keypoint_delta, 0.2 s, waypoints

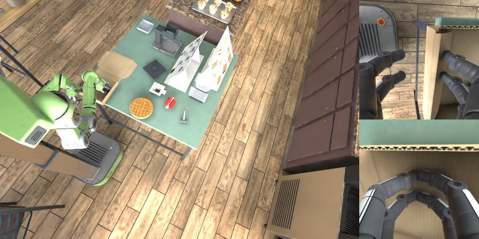R -434 1289 757, 11 96 27, -41 30 -86, 0, tips 18 -7 146, 18 2 144, -18 0 143, -18 -8 146. L -592 1256 663, 6 99 14, 42 -15 89, 51, tips 18 40 146, 18 -28 146, -18 -28 145, -18 41 146. Base. Camera 2064, 10 92 37, 99 -11 0

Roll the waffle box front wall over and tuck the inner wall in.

R501514500502501498498503490t500527484i500470480m500471480r500538475 L499507499493503484506497511t500494500i500500500m500501500r500494500 B500500500
